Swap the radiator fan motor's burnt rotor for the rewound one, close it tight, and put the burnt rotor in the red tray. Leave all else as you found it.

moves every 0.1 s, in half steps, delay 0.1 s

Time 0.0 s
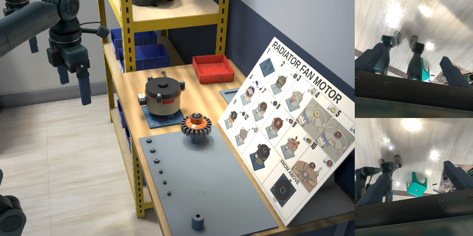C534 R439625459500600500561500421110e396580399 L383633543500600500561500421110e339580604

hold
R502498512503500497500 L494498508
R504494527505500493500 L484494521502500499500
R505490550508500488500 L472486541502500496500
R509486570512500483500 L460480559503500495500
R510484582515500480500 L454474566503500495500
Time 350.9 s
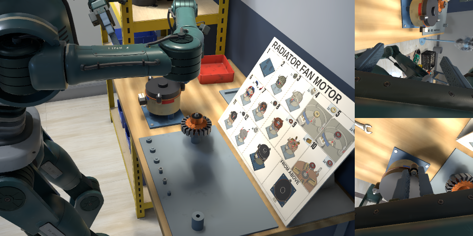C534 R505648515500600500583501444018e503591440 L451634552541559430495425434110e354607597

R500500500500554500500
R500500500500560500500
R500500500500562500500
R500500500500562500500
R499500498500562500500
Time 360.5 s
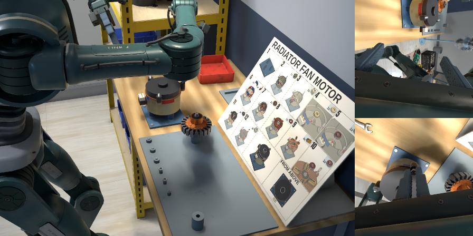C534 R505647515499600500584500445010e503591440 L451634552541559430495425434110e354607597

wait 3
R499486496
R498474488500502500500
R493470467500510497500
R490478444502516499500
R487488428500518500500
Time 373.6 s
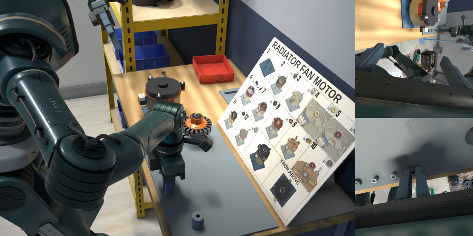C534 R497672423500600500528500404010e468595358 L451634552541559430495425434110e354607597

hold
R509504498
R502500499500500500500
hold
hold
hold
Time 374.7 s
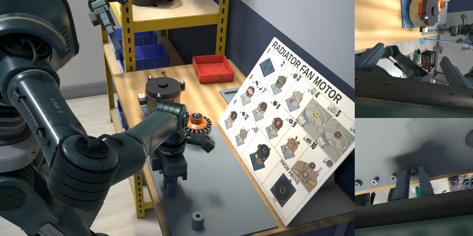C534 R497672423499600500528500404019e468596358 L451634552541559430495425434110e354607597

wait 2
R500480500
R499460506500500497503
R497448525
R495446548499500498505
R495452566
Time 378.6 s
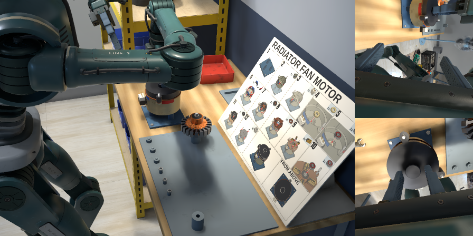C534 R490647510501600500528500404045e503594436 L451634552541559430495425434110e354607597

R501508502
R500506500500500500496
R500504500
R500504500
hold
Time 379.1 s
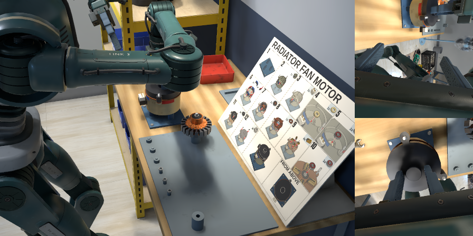C534 R490649510501600500528500404040e503595436 L451634552541559430495425434110e354607597

hold
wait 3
R500500500500500500471
hold
hold
hold
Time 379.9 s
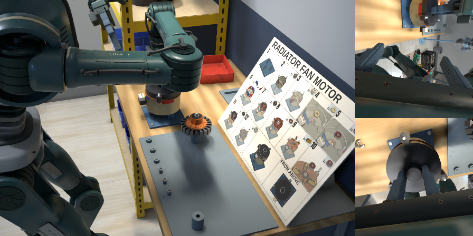C534 R490649510501600500528500404030e503595437 L451634552541559430495425434110e354607597

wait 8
R500498500
hold
R500496500
R499494498
R499492498
R500492500
R501494502
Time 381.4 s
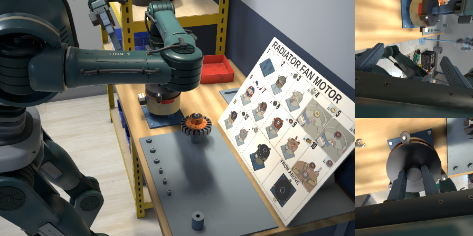C534 R490648510501600500528500404030e503595436 L451634552541559430495425434110e354607597

R501494502
R500494500
R500492500
hold
R502494499
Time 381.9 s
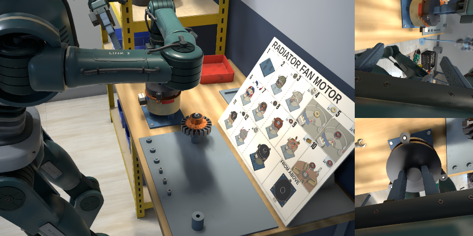C534 R490647510501600500528500404030e503594437 L451634552541559430495425434110e354607597

hold
R500496500
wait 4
R500496500
R498492501
R498488501
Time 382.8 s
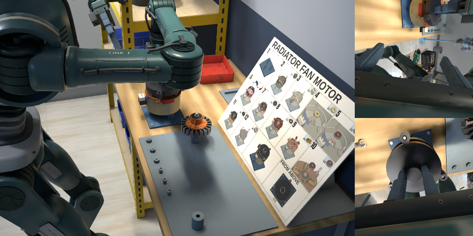C534 R491646510501600500528500404030e503594436 L451634552541559430495425434110e354607597

R497486500
R497484497
R499482498
R500482500
R503482500
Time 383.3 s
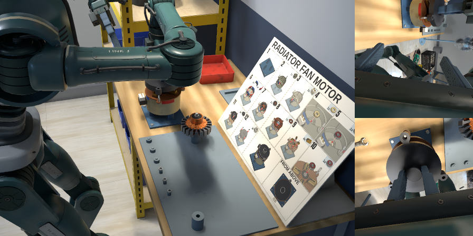C534 R490642510501600500528500404030e503592436 L451634552541559430495425434110e354607597

R503482500
R500482500
R498482501
R500484500
R500488500
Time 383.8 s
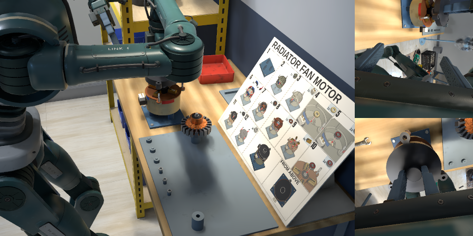C534 R490637510501600500528500404030e503589437 L451634552541559430495425434110e354607597

R500492500
R500494500
R500494500
hold
hold
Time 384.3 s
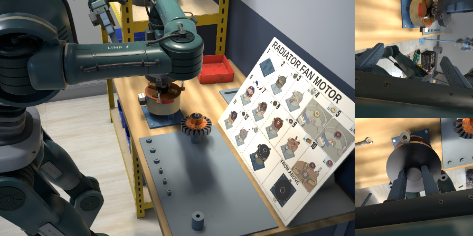C534 R490635510501600500528500404030e503588437 L451634552541559430495425434110e354607597

hold
R507498484
R514498463
R520496439
R523496424
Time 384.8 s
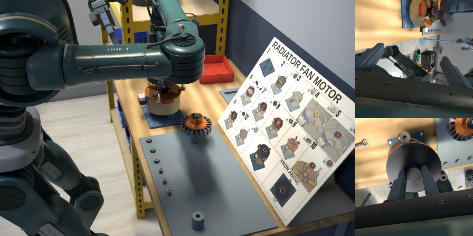C534 R492635505501600500528500404030e504588433 L451634552541559430495425434110e354607597

R526496419
R529498419
R526500419
R524502416
R527504416
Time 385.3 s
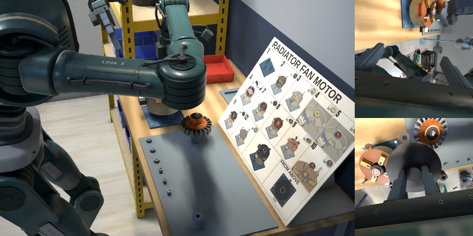C534 R500635483501600500528500404030e503589411 L451634552541559430495425434110e353607597

R532504417
R531502418
R529500419
R529500422
R531500421
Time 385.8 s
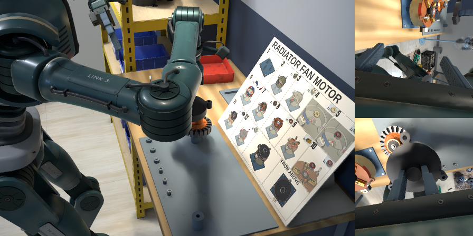C534 R508636461501600500528500404030e496590389 L451634552541559430495425434110e353607597

R532504422
R533510424
R538520427e465498454
R540528429
R539534431
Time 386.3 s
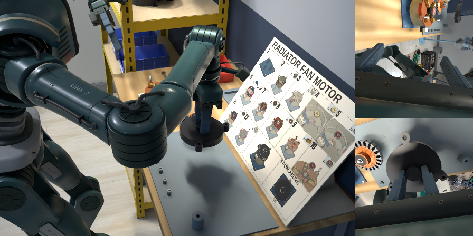C534 R517639441500600500528500404030e486590374 L451634552541559430495425434110e354608597

R535540430
R534540431
R535540435
R533546442
R528550452
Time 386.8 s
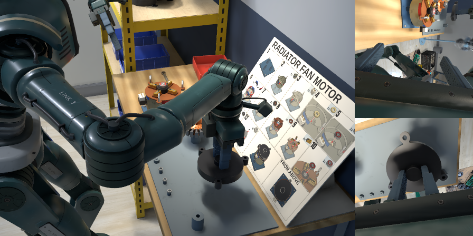C534 R527650422500600500528500404030e479593366 L451634552541559430495425434110e354608597

R521554465
R512556480
R505550493
R500540500
R500528503
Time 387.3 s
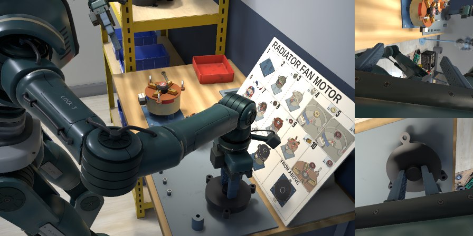C534 R531664416500600500528500404030e477596365 L451634552541559430495425434110e354608597

R501518502
R501508502
hold
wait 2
R500502500
R499504498
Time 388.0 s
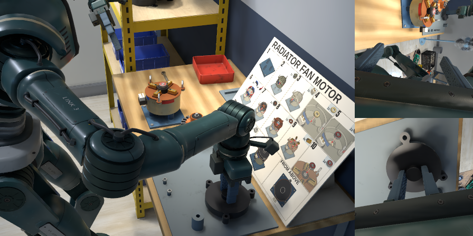C534 R531668416501600500528500404030e478598365 L451634552541559430495425434110e354608597

R499506498
R500506500
R500506500
R500506500
R500506500
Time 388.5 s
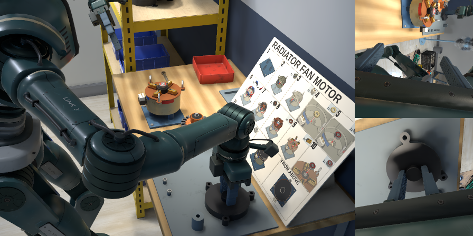C534 R531670416501600500528500404030e478598366 L451634552541559430495425434110e354608597

R500506500
R500506500
R500508500
R500500500
hold
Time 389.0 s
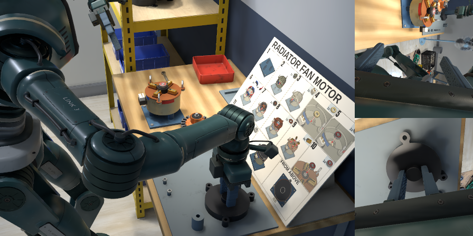C534 R531670416501600500528500404030e478599366 L451634552541559430495425434110e354608597

hold
hold
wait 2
R500500500500500500515
R500500500500500500511
hold
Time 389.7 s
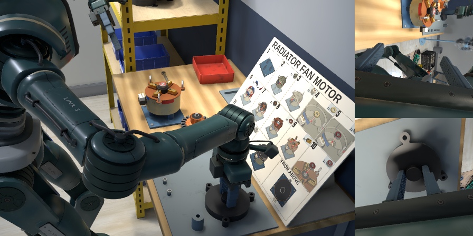C534 R531670416501600500528500404038e478599366 L451634552541559430495425434110e354608597

hold
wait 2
R498482501
R495462504
R495446512
R491440523
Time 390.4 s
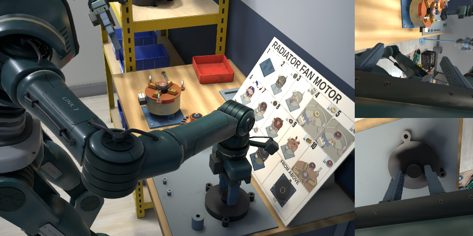C534 R531667416501600500528500404041e477598365 L451634552541559430495425434110e354608597

R483446540
R475456554
R470462564
R468464568
R466462572501500502500
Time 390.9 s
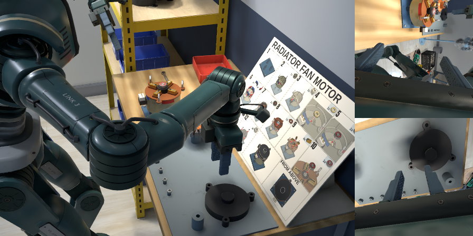C534 R525653428501600500528499404041e480595368 L451634552541559430495425434110e354608597

R466460572
R466462572
R469464569e536486543
R467474571
R467484571
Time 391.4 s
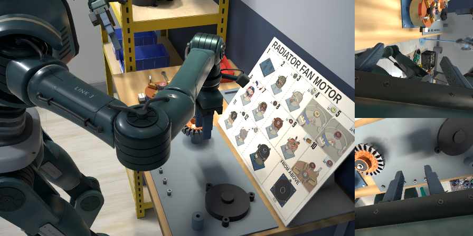C534 R516643447500600500528500404041e489593377 L451634552541559430495425434110e354608597

R468494575
R469502579
R468506581
R465506580
R465504580
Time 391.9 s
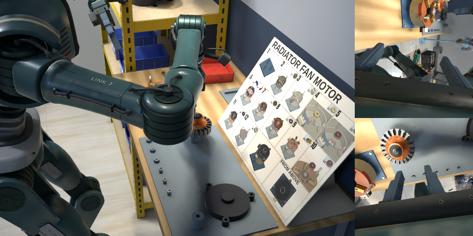C534 R507641468500600500528500404041e498594393 L451634552541559430495425434110e354608597

R467504579
R470506571
R474506563
R482502551
R488500539
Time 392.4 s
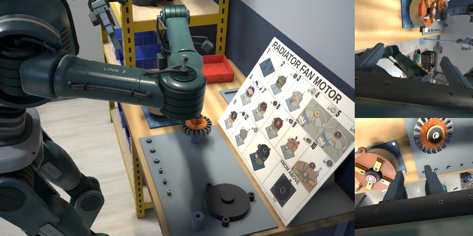C534 R499643487500600500528500404041e503595413 L451634552541559430495425434110e354608597

R492500525
R496500517
R498500507
hold
hold
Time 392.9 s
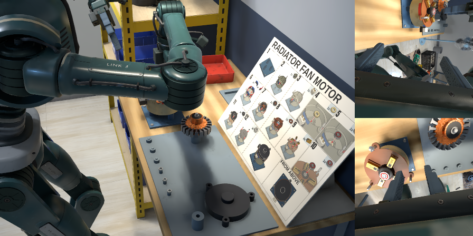C534 R497643494500600500528500404041e504595419 L451634552541559430495425434110e354608597

R500500500
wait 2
R498502510500500500503
R492504519500500500497
R488506530
R485506535500500500496
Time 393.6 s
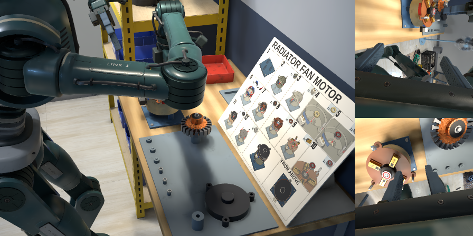C534 R496643496500600500528500404040e504595421 L451634552541559430495425434110e354608597

R485506538
R486504537
R488504536
R488504533500500500497
R490502526
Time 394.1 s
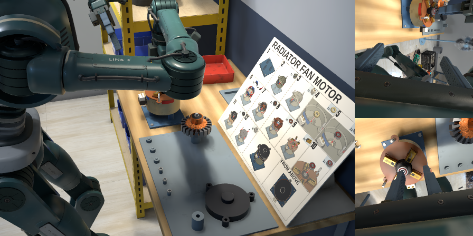C534 R492644505500600500528500404036e504596432 L451634552541559430495425434110e354608597

R492500519
R495500512
R498500507
hold
R498500501
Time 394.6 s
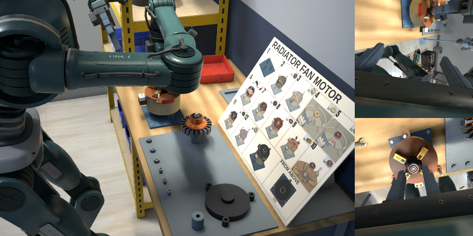C534 R490645510500600500528500404033e503596437 L451634552541559430495425434110e354608597

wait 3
R500502500
R503506500
R503508500500500500503
R500510500
R500512500500500500496
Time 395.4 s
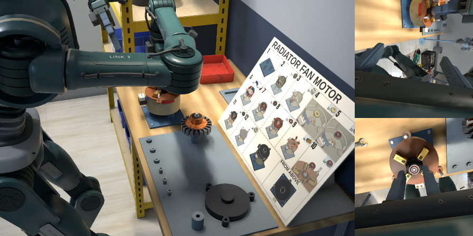C534 R490646510500600500528500404036e503597437 L451634552541559430495425434110e354608597

R500514500
R502512499
R500510500
R500508500
R498508501
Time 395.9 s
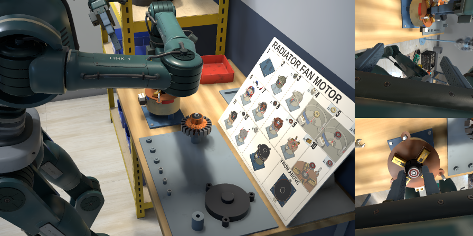C534 R490649510500600500528500404032e503598436 L451634552541559430495425434110e354608597

R500506500
hold
hold
R500500500
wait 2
R500500500500500500478
hold
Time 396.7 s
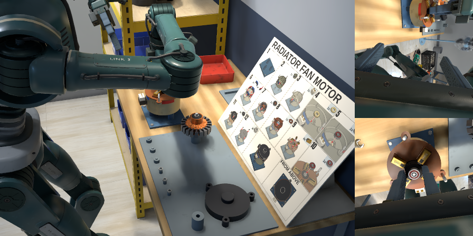C534 R490650510500600500528500404032e503599436 L451634552541559430495425434110e354608597

hold
hold
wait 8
R500498500
hold
hold
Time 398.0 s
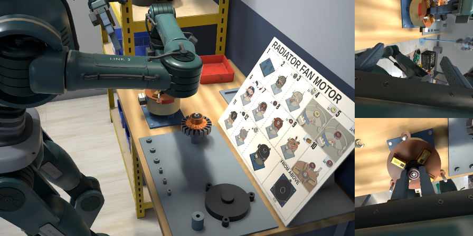C534 R490650510500600500528500404021e503599436 L451634552541559430495425434110e354608597

hold
R500498500
hold
R499498498
R499498498
R498498501
hold
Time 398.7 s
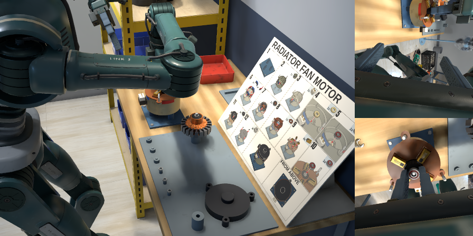C534 R490649510500600500528500404021e503598436 L451634552541559430495425434110e354608597

hold
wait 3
R500494500
R500490500
R502488499
R502490499
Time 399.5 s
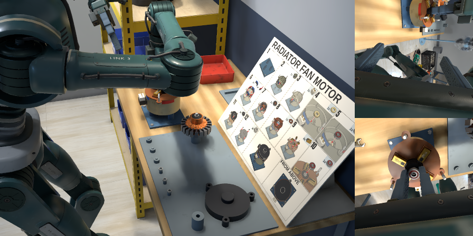C534 R490648510500600500528500404021e503598437 L451634552541559430495425434110e354608597

hold
R500498500
hold
hold
R498488494
R498476481
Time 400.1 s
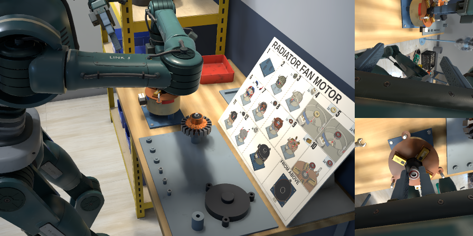C534 R490647510500600500528500404021e503597436 L451634552541559430495425434110e354608597

R497476456
R495486431
R493496415
R490502412
R490508415
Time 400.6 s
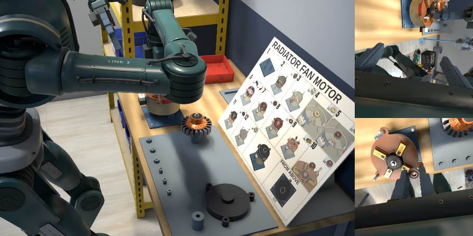C534 R489643497500600501528500404021e504595423 L451634552541559430495425434110e354608597

R490514418
R489532424
R490550428
R490562434
R489564439
